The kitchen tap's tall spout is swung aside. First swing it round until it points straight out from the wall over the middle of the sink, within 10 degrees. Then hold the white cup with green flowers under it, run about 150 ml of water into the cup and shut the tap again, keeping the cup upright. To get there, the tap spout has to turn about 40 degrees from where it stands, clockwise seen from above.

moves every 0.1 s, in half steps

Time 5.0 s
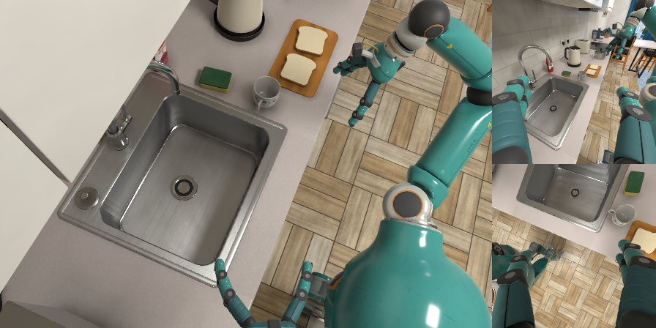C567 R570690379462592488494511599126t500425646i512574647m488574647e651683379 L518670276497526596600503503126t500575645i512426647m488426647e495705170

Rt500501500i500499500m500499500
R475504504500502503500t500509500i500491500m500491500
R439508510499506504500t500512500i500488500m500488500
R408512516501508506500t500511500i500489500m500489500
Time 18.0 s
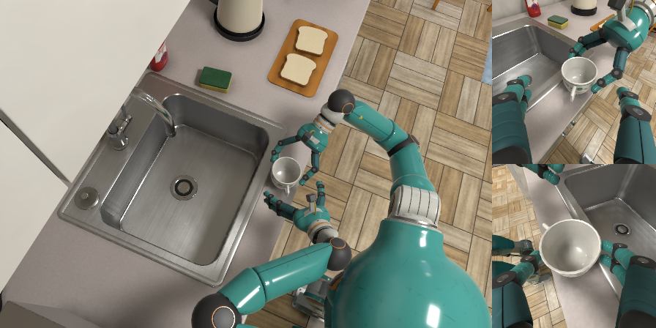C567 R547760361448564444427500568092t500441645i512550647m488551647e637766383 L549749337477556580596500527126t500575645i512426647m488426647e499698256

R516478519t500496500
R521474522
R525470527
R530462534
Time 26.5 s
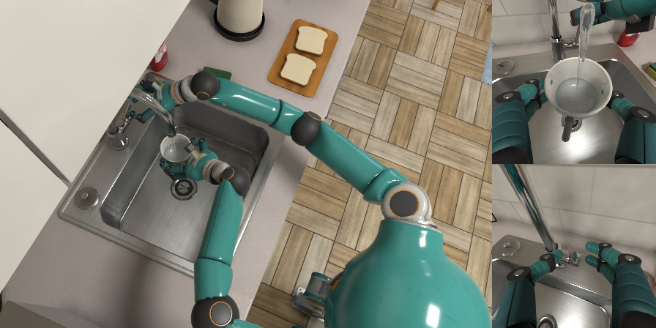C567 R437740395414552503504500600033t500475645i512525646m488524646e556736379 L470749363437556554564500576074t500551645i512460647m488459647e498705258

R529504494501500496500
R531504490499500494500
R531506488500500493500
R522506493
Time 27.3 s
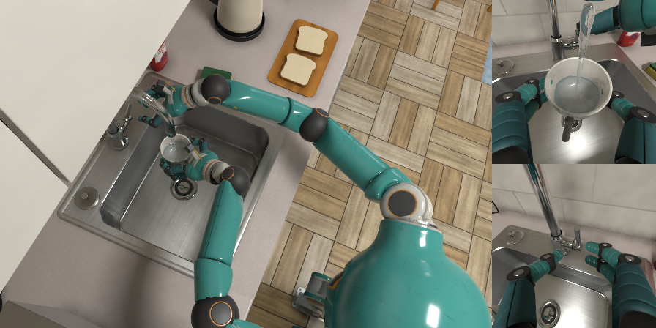C567 R444741392417555503504500600033t500475645i512525646m488524646e562738383 L470749363437556554564500576074t500551645i512460647m488459647e498705258

hold
hold
R497500500t500503500i500497500m500497500
Rt500504500i500496500m500496500
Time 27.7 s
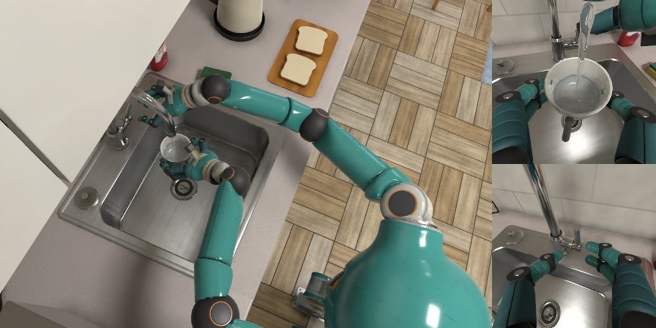C567 R444741392417556503504500600032t500475645i512524646m488524646e562738383 L470749363437556554564500577074t500551645i512460647m488459647e498705258

R497500500t500504500i500496500m500496500
Rt500504500i500496500m500496500
Rt500504500i500496500m500496500
Rt500504500i500496500m500496500
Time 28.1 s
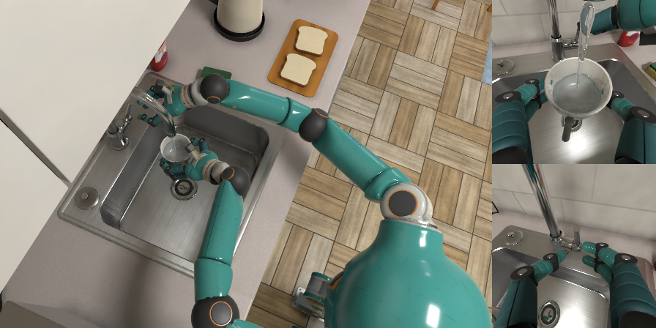C567 R444742392417556503504500600022t500480645i512520646m488519646e561738383 L470749363437556554564500577074t500551645i512460647m488459647e498705258

Rt500504500i500496500m500496500
Rt500504500i500496500m500496500
Rt500504500i500496500m500496500
Rt500504500i500496500m500496500
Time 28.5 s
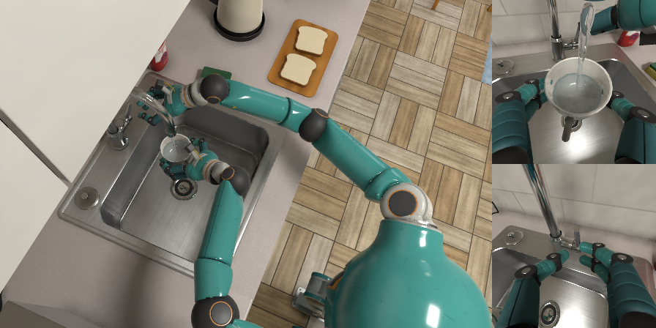C567 R444741392417556503504500600013t500485645i512515646m488515646e561738383 L470749363437556554564500576074t500551645i512460647m488459647e498705258

Rt500504500i500496500m500496500
Rt500504500i500496500m500495500
Rt500504500i500496500m500495500
Rt500504500i500496500m500495500
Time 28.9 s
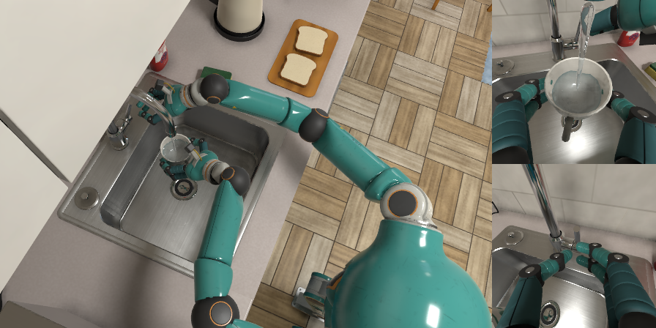C567 R444741392417556503504500600003t500490645i512511646m488510646e561738383 L470749363437556554564500576074t500551645i512460647m488459647e498705258

Rt500504500i500496500m500495500
Rt500504500i500496500m500496500
Ri500495500m500497500
Rt500503499i500497499m500497499
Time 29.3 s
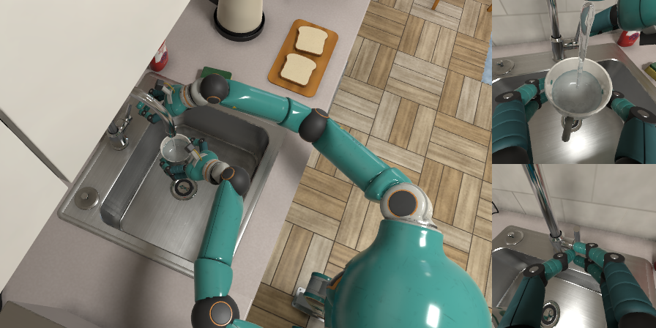C567 R444741392417556503504500600000t500494645i512506647m488505647e561738383 L470749363437556554564500576074t500551645i512460647m488459647e498705258

Rt500508496i500494497m500493497
R498500499t500514493i500490495m500488495
R488500504t500515492i500489495m500487494
R473500510
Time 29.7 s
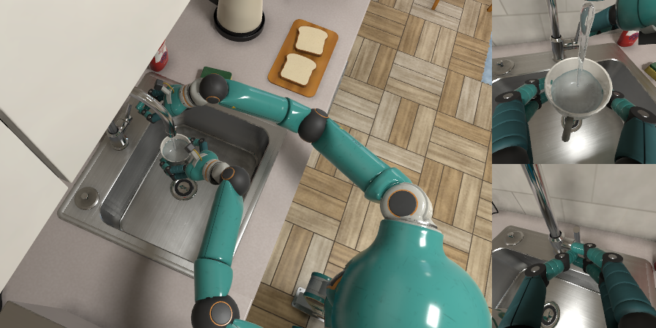C567 R443742393417556503504500600000t500497644i512503645m488503646e560737382 L470749363437556554564500577074t500551645i512460647m488459647e498705258

R465500515
R465500515t500513493
R464500513500500500500
R462502515
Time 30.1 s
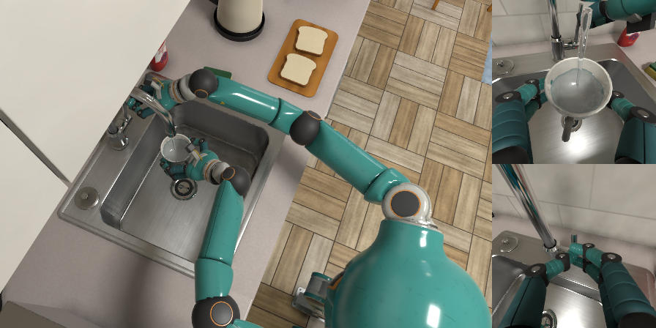C567 R436741396417556503503500600000t500497644i512501644m488502646e553733378 L470749363436556554564500577074t500551645i512460647m488459647e498705258

R475502511
hold
hold
hold
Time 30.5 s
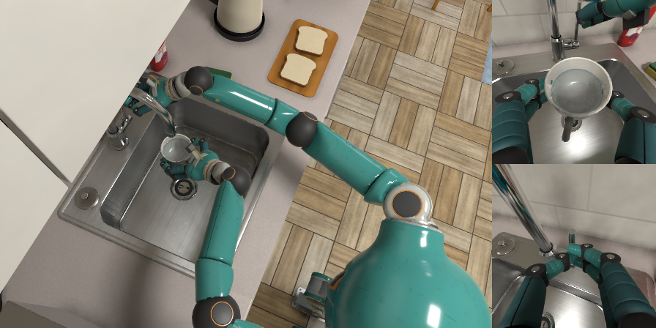C567 R434742397417556503503500600000t500497644i512498642m488502646e551731376 L470749363436556554564500577074t500551645i512460647m488459647e498705258

R494496498i500496499 L514506500500504500500
R498492499t500505496i500503501m500497497 L532512500500506500500
R504490498t500487501i500519504m500514501 L547514499500508500500
R511486498t500473502i500525504m500527501 L559512500500510500500
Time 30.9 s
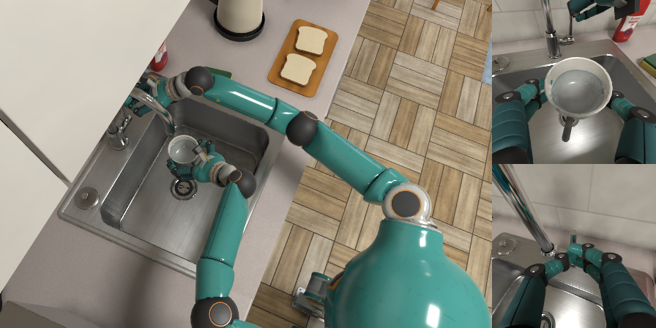C567 R434740397417556503503500600000t500496643i512502643m488504645e552731377 L476751363439556556567500574074t500551645i512460647m488459647e498706257

R518486498 L573508498500512500500
R525486496498500499500t500481501i500520501m500519500 L583506497500516500500e502490501
R530480492i500512500m500509500 L587502495500518500500
R537476489497500500500 L588500494498518499500
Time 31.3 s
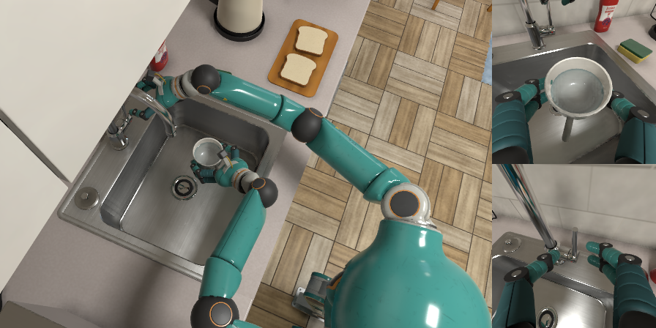C567 R438738396417556503504500600040t500470646i512526647m488528647e556732381 L491753362444556562574500567074t500551645i512460647m488459647e498705257

R546470484496500499500t500498500 L588494494500520500500
R555468480494502498500e536508525 L588494494500520500500
R567458479493502500500 L587494491500522500500
R576452483 L587494491500522500500
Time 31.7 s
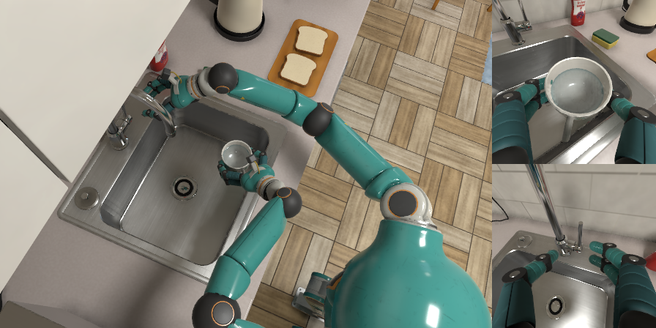C567 R449731392417556502505504600046t500468646i512531647m488531647e565734387 L510752360454556569583500556074t500551645i512460647m488459647e499703258

R581448503 L589496489500524500500
R579446527 L589496489500524500500
R568448546502498501500 L585502487498524499500e507492507
R557454558504496501500 L581510486498524499500e511498513
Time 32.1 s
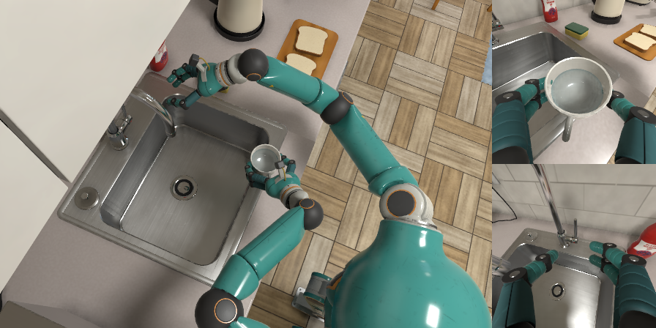C567 R468719396417555502505504600046t500468646i512531647m488531647e577730394 L532751357469556577592500538074t500551645i512460647m488459647e500702260

R547460558507496500500 L567518489500520500500e506504509
R541466553507498500500 L554526489500518500500
R524480532 L536528494500512500500
L525532496500508500500
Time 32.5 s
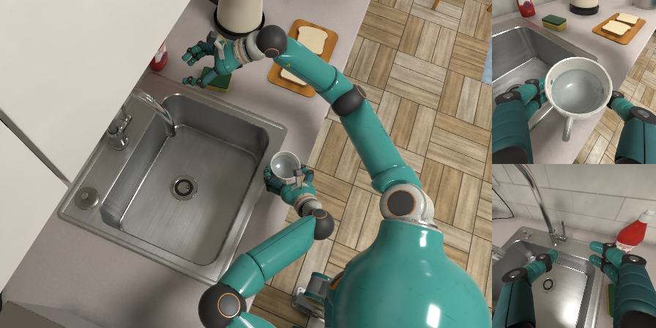C567 R476712406416555503503500600046t500468646i512531647m488531647e583726397 L544756355479556580597500526074t500551645i512460647m488459647e501704262

R500500500 L514528498500504500500
L507524497500504500500
L504520498
L501518498
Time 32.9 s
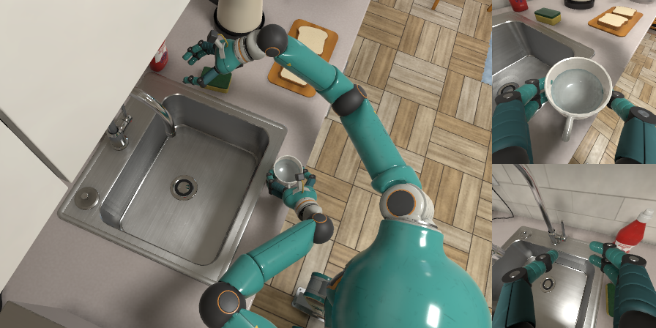C567 R476712407417555503503500600046t500468646i512531647m488531647e583726397 L547762355481556581597500523074t500551645i512460647m488459647e502709263

L500512500
hold
hold
hold
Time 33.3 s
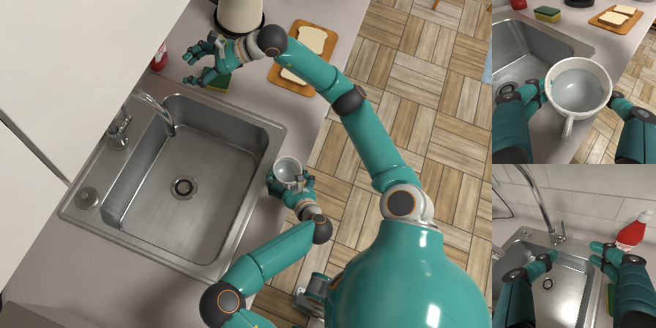C567 R476712406417555503503500600046t500468646i512531647m488531647e583726397 L547763355481556581597500523074t500551645i512460647m488459647e502710263

hold
hold
hold
hold
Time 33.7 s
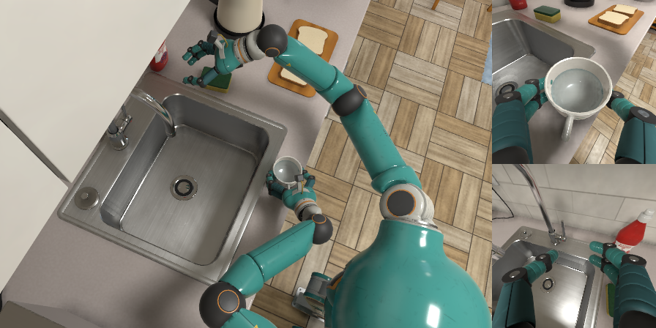C567 R476712406417555503503500600046t500468646i512531647m488531647e583726397 L547763355481556581597500523074t500551645i512460647m488459647e502710263

Lt500488500i500509499m500509499
L501500496t500499500i500501500m500501500
L501496491t500501500i500499500m500499500
L504492488t500503500i500497500m500497500
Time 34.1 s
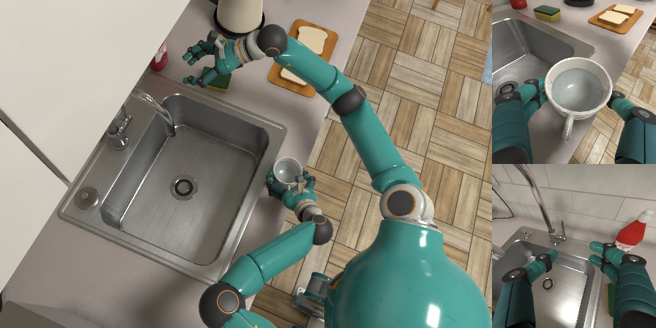C567 R476712406417555503503500600046t500468646i512531647m488531647e583726397 L547764354481556581597500523076t500552645i512459647m488458646e501710263

L504486483t500503500i500496500m500496500
L505482479t500506500i500490500m500490500
L506476475t500513500i500480499m500483500
L509472470t500520500i500478500m500480500
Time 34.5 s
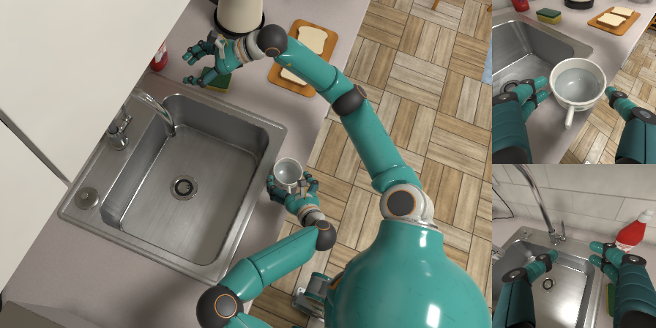C567 R476712406417555503503500600046t500468646i512531647m488531647e583726397 L548760350481556581597500523093t500559645i512449647m488449647e500707261

L514462463t500513501i500480500m500480500
L514450459t500506500i500489500e496458485
L517438458e500444483
L518432461m500499500
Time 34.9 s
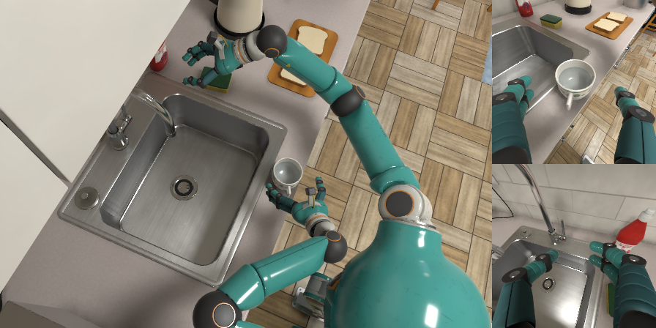C567 R476712406417555502503500600046t500468646i512531647m488531647e583727397 L551750341481556581597500523125t500571646i512429647m488429647e499699257

L512450476
hold
hold
hold
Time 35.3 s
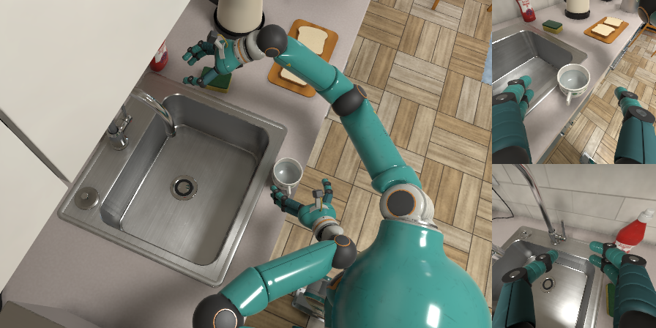C567 R476712406417555503503500600046t500468646i512531647m488531647e583726397 L552743338481556581597500523126t500572646i512429647m488429647e499694256

hold
hold
hold
hold
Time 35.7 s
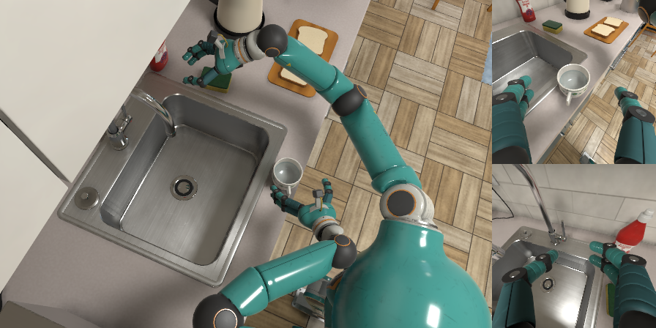C567 R476712406417555503503500600046t500468646i512531647m488531647e583726397 L552743338481556581597500523126t500572646i512429647m488429647e499694256

hold
hold
hold
hold
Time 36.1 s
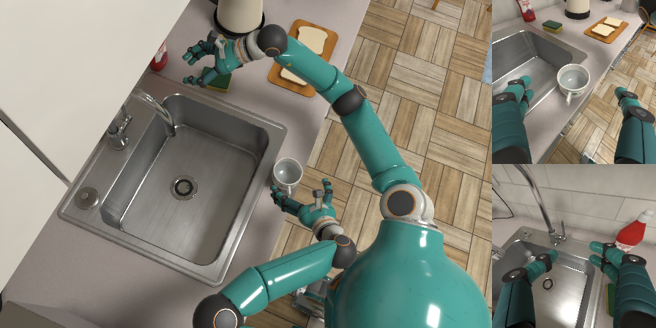C567 R476712406417555503503500600046t500468646i512531647m488531647e583726397 L552743338481556581597500523126t500572646i512429647m488429647e499694256

hold
hold
hold
hold
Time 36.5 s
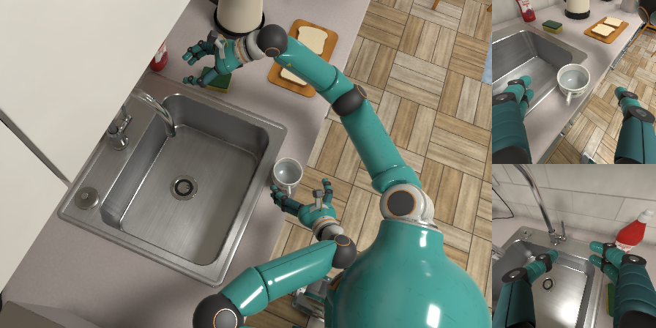C567 R476712406417555503503500600046t500468646i512531647m488531647e583726397 L552743338481556581597500523126t500572646i512429647m488429647e499694256

done
